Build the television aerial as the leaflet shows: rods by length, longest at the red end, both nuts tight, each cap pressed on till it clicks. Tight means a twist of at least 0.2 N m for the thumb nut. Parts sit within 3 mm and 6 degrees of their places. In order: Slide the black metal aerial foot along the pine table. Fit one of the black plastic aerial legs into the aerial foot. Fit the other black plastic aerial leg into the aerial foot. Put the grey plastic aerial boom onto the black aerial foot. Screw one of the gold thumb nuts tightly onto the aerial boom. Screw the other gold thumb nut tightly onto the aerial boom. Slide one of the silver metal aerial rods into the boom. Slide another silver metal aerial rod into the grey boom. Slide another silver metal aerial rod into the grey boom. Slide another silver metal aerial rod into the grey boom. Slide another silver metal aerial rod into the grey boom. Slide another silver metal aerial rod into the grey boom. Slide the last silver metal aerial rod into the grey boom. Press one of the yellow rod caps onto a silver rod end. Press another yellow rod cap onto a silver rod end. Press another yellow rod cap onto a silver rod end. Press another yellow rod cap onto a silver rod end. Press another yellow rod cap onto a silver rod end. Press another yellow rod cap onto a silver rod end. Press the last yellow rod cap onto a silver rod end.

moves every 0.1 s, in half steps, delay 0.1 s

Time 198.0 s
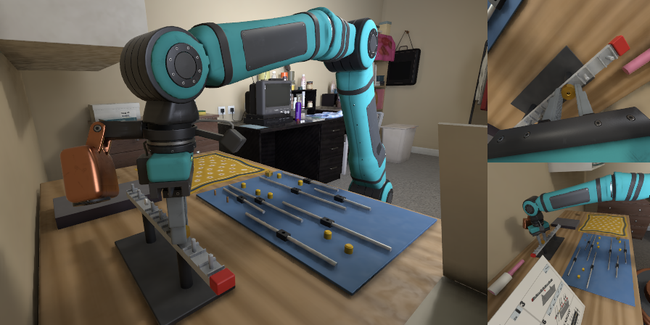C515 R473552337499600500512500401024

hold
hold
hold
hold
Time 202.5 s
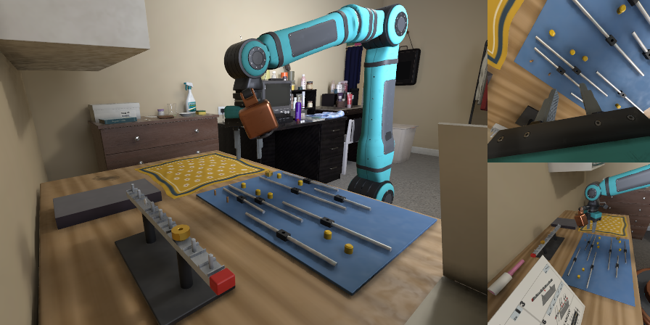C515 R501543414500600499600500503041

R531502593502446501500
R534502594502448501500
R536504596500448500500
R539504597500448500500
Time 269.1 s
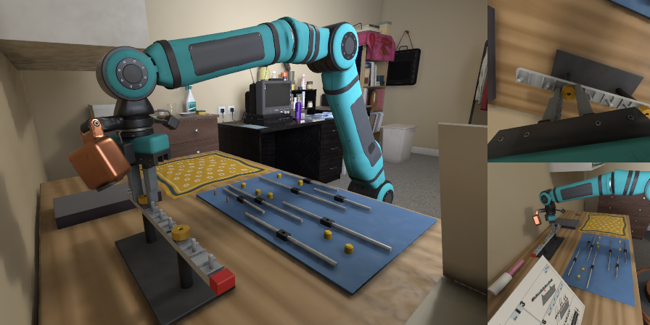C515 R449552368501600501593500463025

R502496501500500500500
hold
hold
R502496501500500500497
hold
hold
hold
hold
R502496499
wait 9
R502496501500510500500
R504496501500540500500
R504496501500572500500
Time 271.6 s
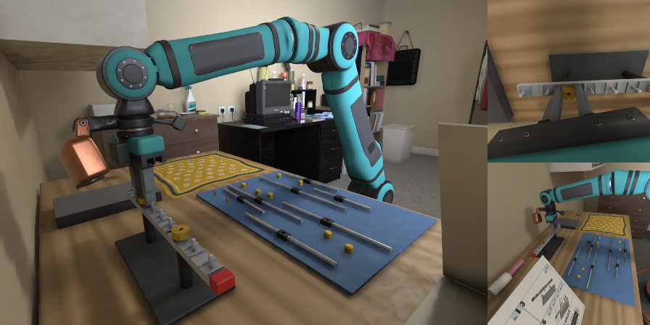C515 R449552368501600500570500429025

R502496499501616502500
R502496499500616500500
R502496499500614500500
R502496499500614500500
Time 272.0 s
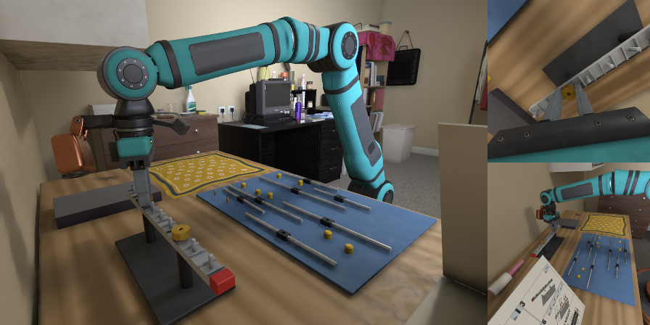C515 R449552368501600500518500402025

R502496499500614500500
R504496499502616499500
R504496499502616499500
R504496499502616499500
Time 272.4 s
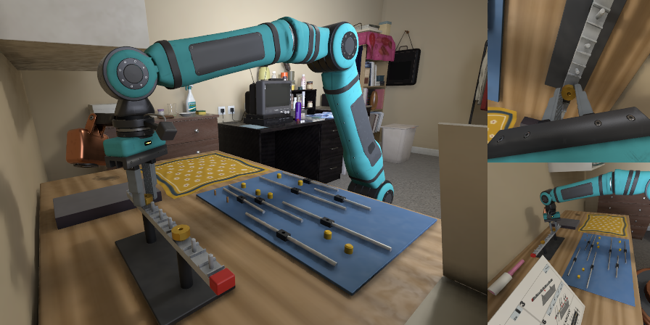C515 R448552368501600499460500408025

R504496501500616500500
R502496501500616500500
R502496501502616499500
R502496501502614499500
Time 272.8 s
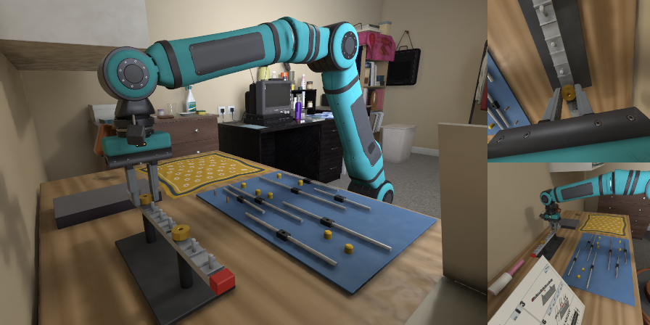C515 R448552368501600499415500447025

R504496501502614499500
R502496501500614500500
R502496501500606500500
R502496501500576500500
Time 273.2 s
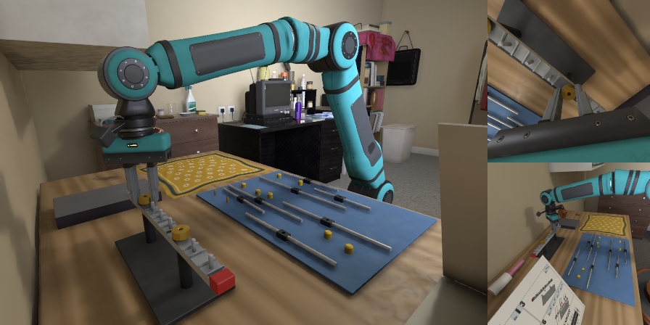C515 R448552368500600499400500504025

hold
hold
hold
hold
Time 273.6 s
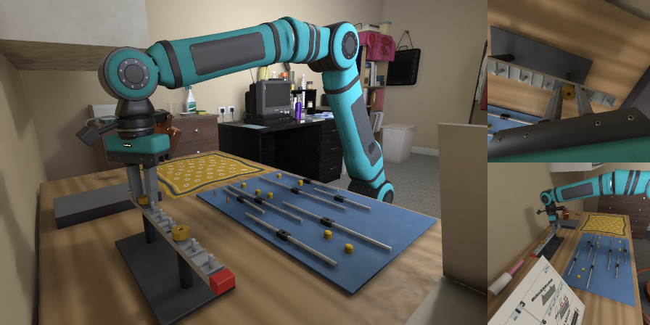C515 R448552368500600499407500536025

hold
R502496501502500499514
hold
hold
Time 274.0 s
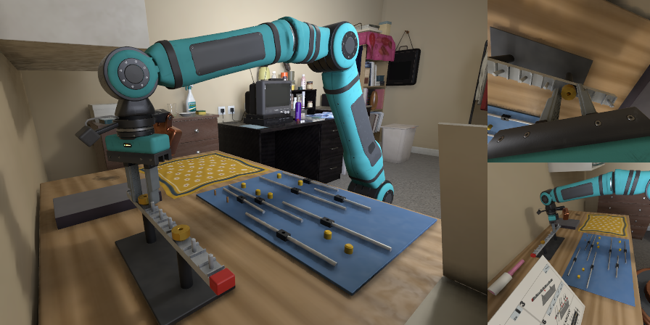C515 R448552368500600500407500536039

hold
hold
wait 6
R504498499498500501497
hold
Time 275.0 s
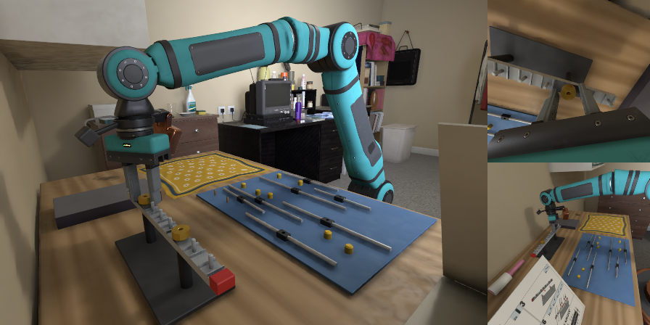C515 R448552368500600500407500536039

R502496499500500500497
hold
R502496501500500500497
hold
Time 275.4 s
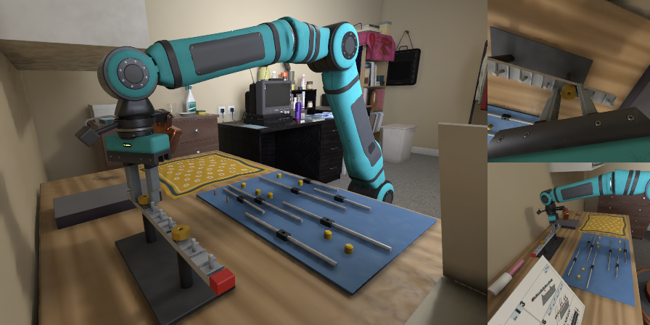C515 R448552368500600500407500536032

R502496501500500500497
hold
R502498499501500502497
hold
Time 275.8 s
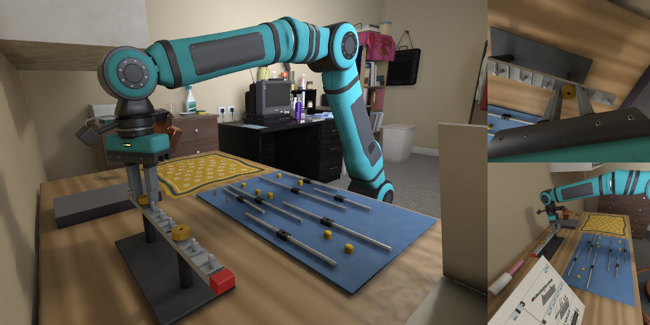C515 R449551368501600500407501536026

R502498499501500502497
R502498499500500500500
hold
hold
R502498501500500500497
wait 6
R504496499
hold
hold
hold
hold
R502496501500500500514
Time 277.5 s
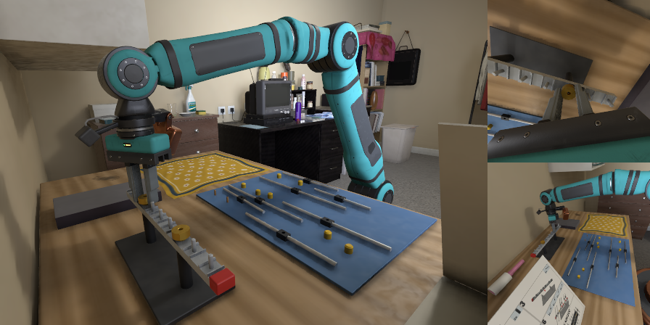C515 R449551368500600500407500536025

hold
hold
hold
R502498499
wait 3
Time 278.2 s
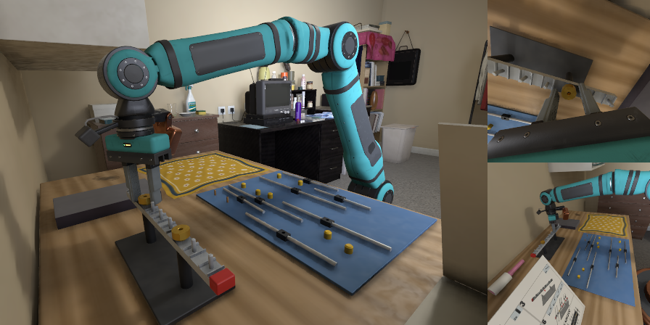C515 R449552368500600500407500536039

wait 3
R502496501500492500500
R502496501500470500500
R502496501500444500500
R502496501500424500500
R502496499500414500500
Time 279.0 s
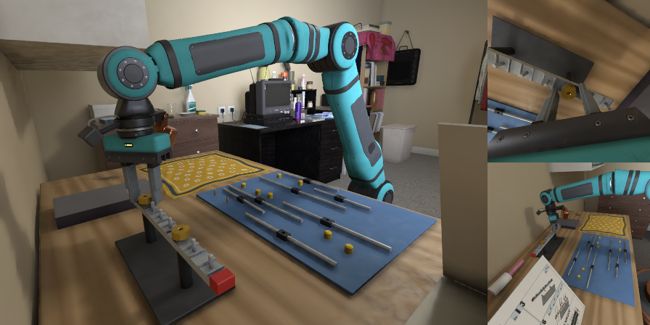C515 R449551368500600500402500521039

R502498499500412500500
R502498499501412502500
R502498499499412502500
R504496501498410501500
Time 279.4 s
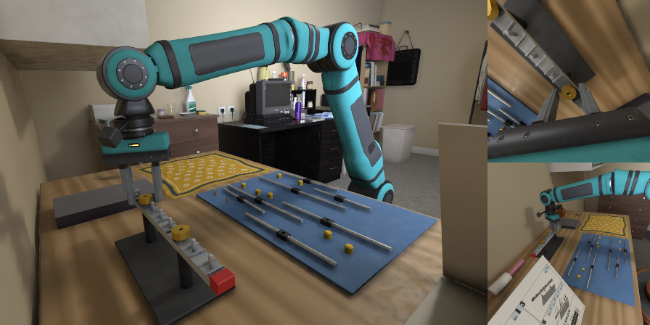C515 R448552368500600500403501476039

R504496501500410500500
R502496501500410500500
R502496499500410500500
R502496499500412500500
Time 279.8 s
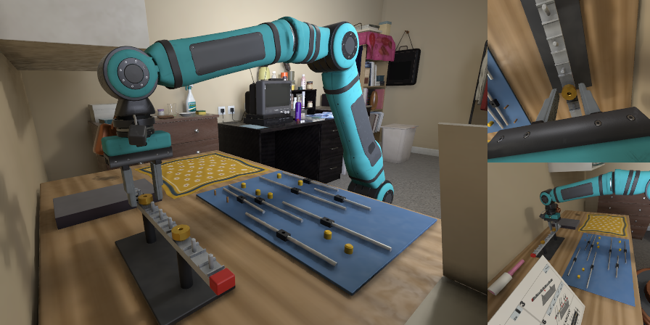C515 R449551368500600500424500435039

R502496501500412500500
R502498501498412501500
R502498501498410501500
R502498501498410501500
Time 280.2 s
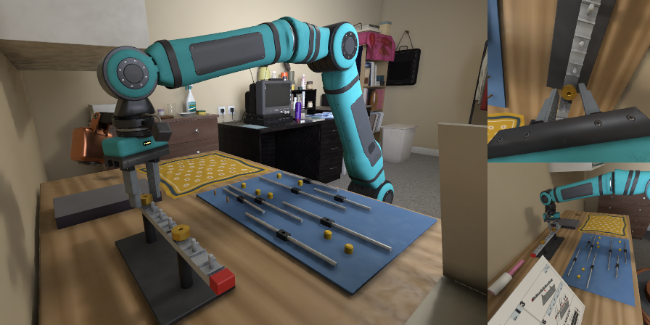C515 R449551368501600500461500408039

R502496499500410500500
R502496499500410500500
R502496499500410500500
R502496501500410500500
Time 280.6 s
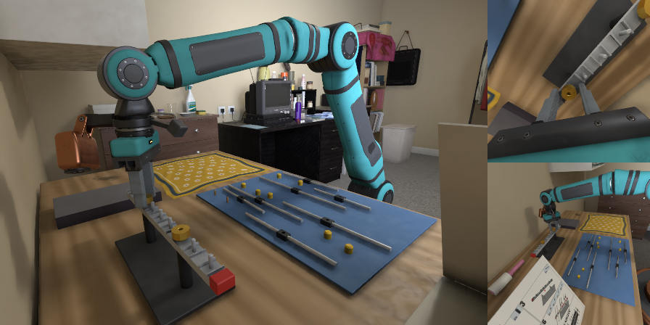C515 R449551368501600500507500400039

R502496501498412501500
R502496501498412501500
R502498501498412501500
R502498499500410500500
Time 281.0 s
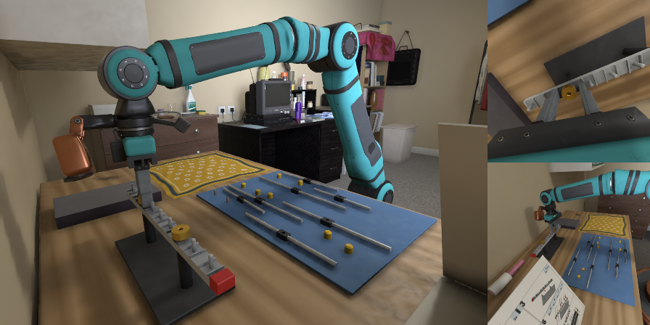C515 R449551368500600500551500414039

R504498499500410500500
R504496499500410500500
R502496499500418500500
R502496501500442500500
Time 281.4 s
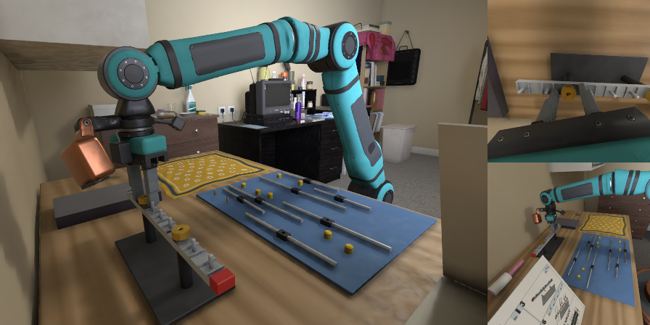C515 R449552368500600500584500446039

hold
hold
hold
hold
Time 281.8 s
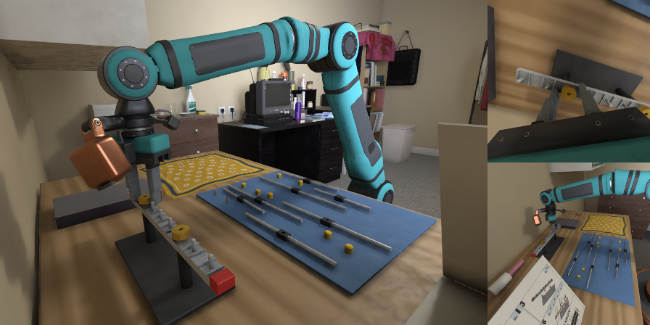C515 R449551368500600500593500463039

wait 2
R502496499500500500497
hold
R502496499500500500497
hold
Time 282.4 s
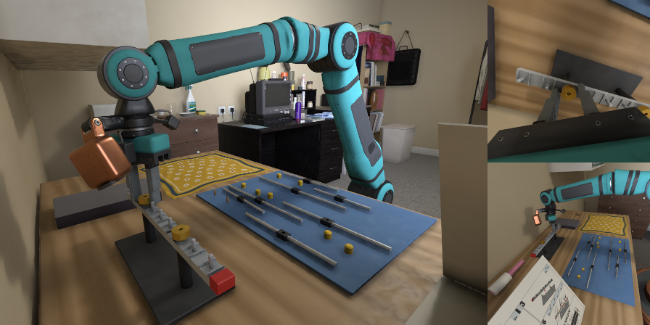C515 R449551368500600500593500463036

R502498501501500502497
hold
R502498501500500500497
hold
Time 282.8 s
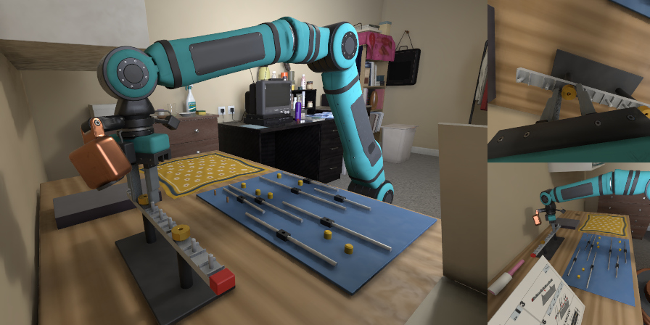C515 R449552368500600500593500463030

R502496499500500500497
hold
R502496499498500501497
hold
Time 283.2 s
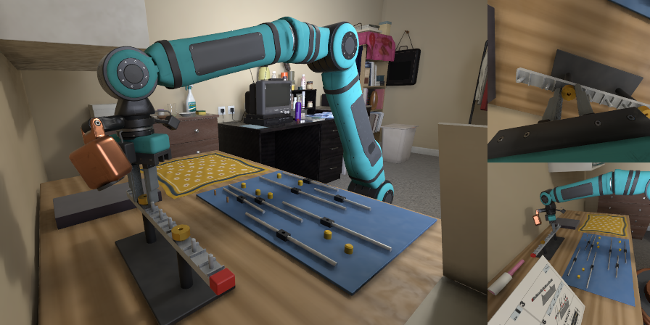C515 R449552368500600501593500463025

hold
hold
hold
R502496499501500502497
R502496501
hold
R502496501500500500500
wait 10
R502496501500504500500
R502496499500516500500
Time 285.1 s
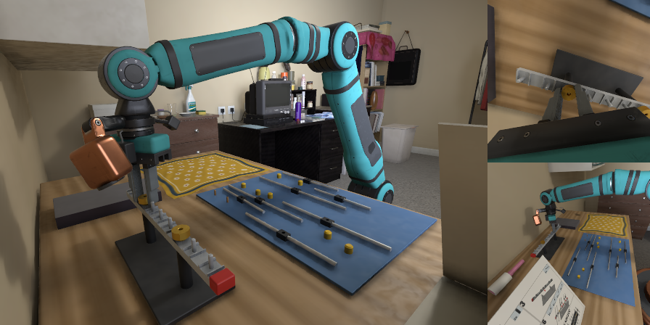C515 R449552368500600500593500463025

R504496499500528500500
R504496499500538500500
R504496499500542500500
R502496499500544500500
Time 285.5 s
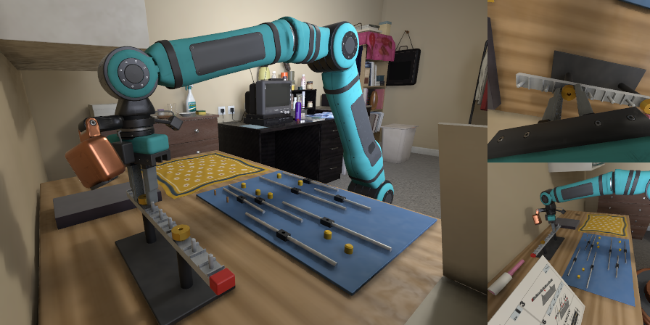C515 R449552368500600500587500451025

R502496501500544500500
R502496501500544500500
R502496501500544500500
R502496501500544500500
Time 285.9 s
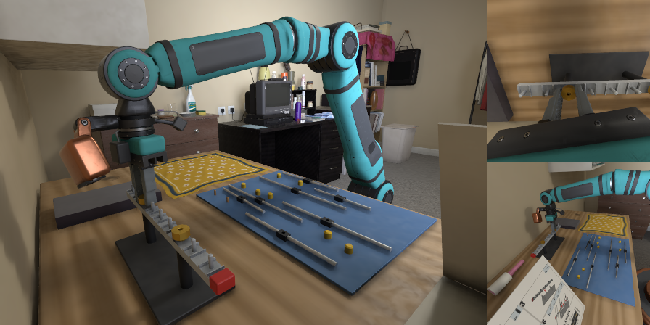C515 R449552368500600500574500433025

R502496499500546500500
R502496499500546500500
R502496499500546500500
R502496499500544500500
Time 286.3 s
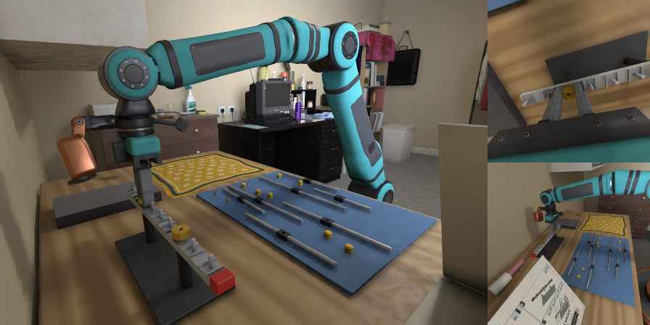C515 R449552368500600500556500417025

R504496501500544500500
R504496501500544500500
R504496501500544500500
R504496501500544500500
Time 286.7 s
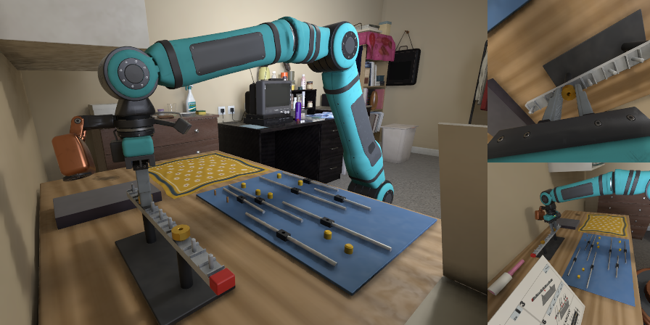C515 R449552368500600500536500407025

R502496499500540500500
R502496499500530500500
hold
hold
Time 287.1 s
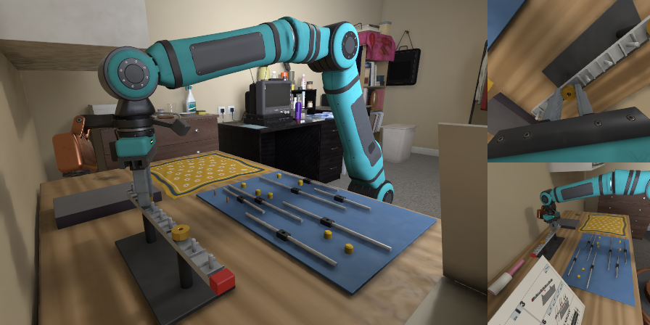C515 R449552368500600500517500401025

hold
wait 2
R502496501500508500500
R502496501500536500500
R502496499500566500500
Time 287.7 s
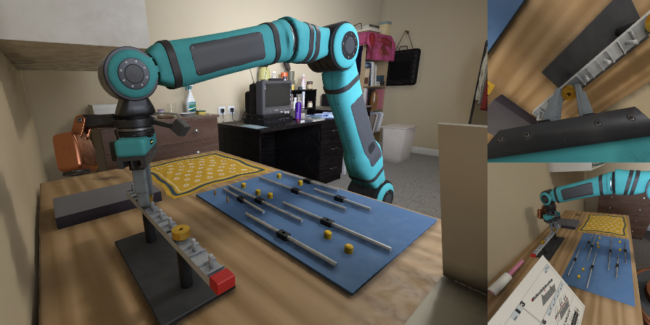C515 R449552368500600500514500401025

R504496499500590500500
R504496499500602500500
R504496499500606500500
R502496499500608500500
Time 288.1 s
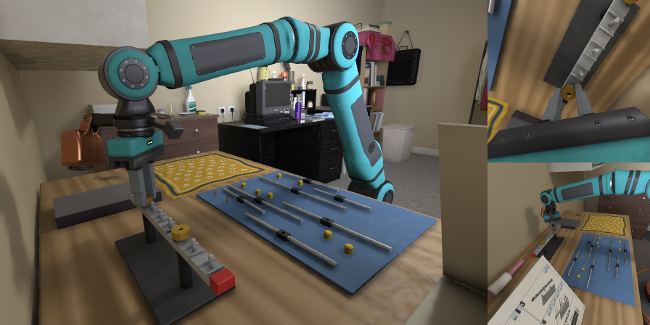C515 R449552368500600500477500403025

R502496501500608500500
R502496501500608500500
R502496501500608500500
R502496499500608500500
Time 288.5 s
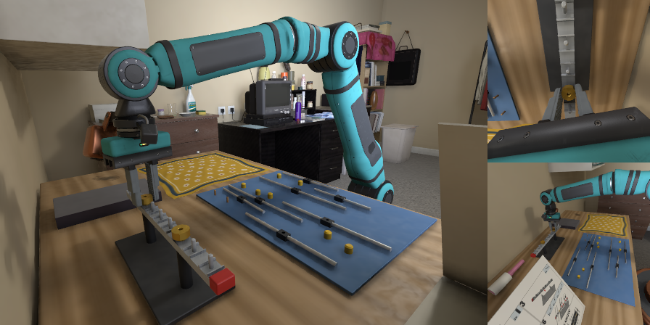C515 R449552368500600500429500430025

R502496499500608500500
R502496499500608500500
R502496499500608500500
R502496499500608500500
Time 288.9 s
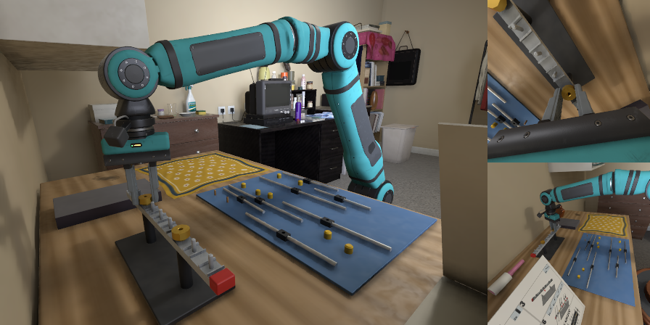C515 R448552368500600500402500479025

R502496499500598500500
R502496499500570500500
hold
hold
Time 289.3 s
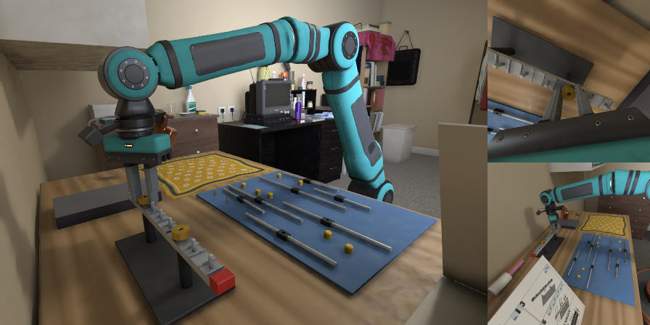C515 R448552368500600500404500530025

hold
hold
hold
R502496499500500500514
hold
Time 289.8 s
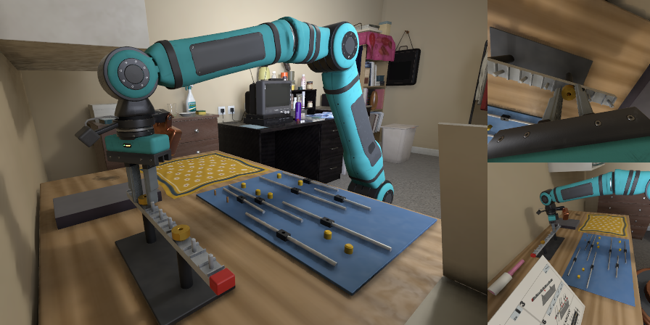C515 R448552368500600500407500536025

hold
R502498501
hold
hold
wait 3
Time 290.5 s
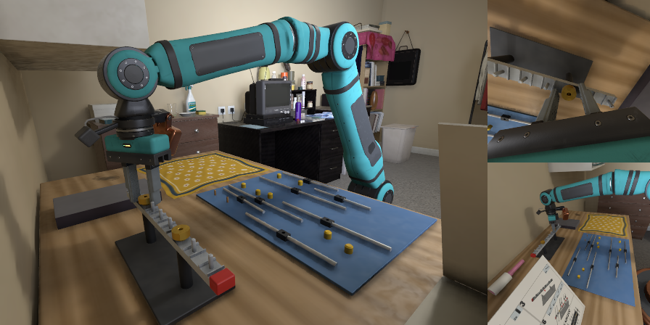C515 R448552368500600500407500536039

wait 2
R502496501500492500500
R502496501500470500500
R502496501500444500500
R502496501500424500500
R504498499500414500500
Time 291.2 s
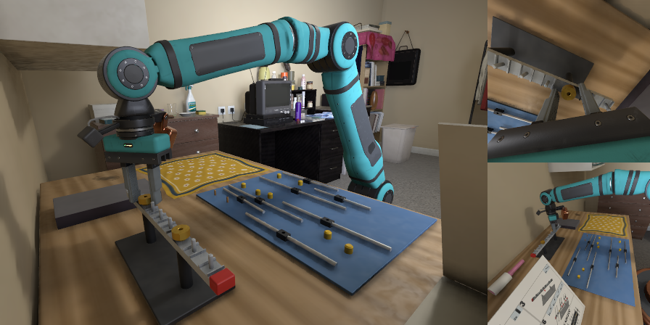C515 R448552368500600500402500521039

R504498499500412500500
R504498499501412502500
R502496501499412502500
R502496501498410501500
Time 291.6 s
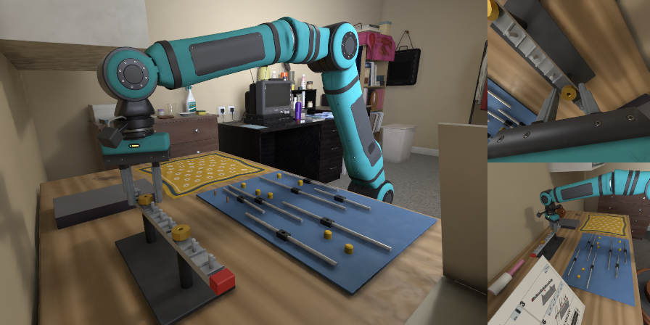C515 R448552368500600500403500476039

R502496501500410500500
R502498501500410500500
R502498501500410500500
R502496501500410500500
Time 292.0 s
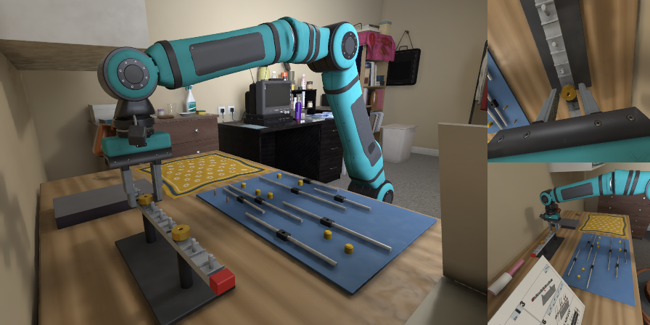C515 R448552368500600500424500435039

R502496501500412500500
R502496499500412500500
R502496499498412501500
R502496499498410501500
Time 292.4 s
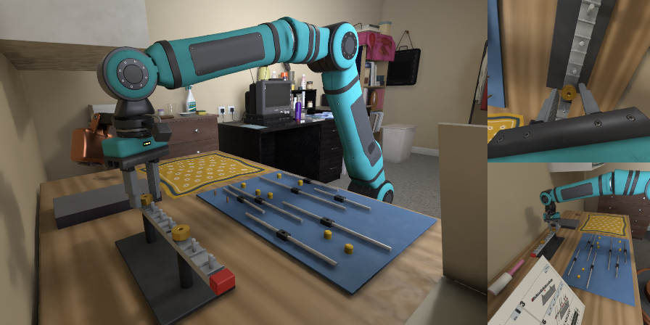C515 R448552368501600500461500408039

R502496501498410501500
R502496501500410500500
R502498501500410500500
R502498499500412500500
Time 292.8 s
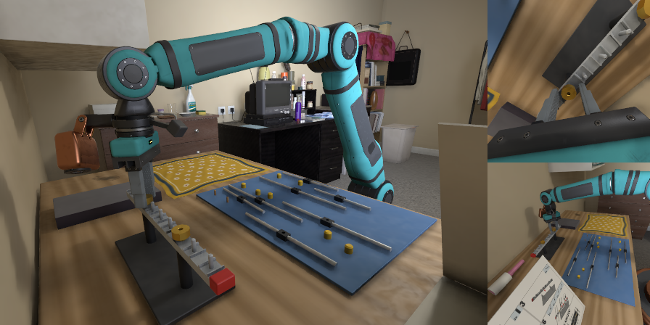C515 R449552368501600500507500400039

R502498499500412500500
R502496499498412501500
R502496501498410501500
R502496501498410501500
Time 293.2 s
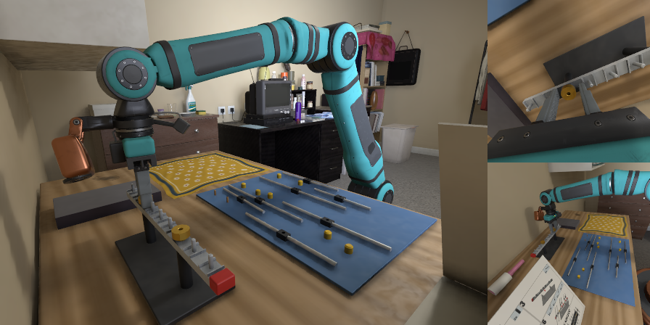C515 R449552368501600500551500414039

R504496501500410500500
R504498501500410500500
R504498499500418500500
R502498499500442500500
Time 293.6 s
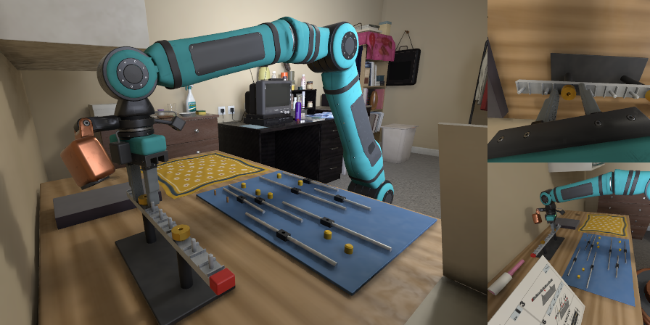C515 R449552368501600500584500446039

hold
hold
R502496501
hold
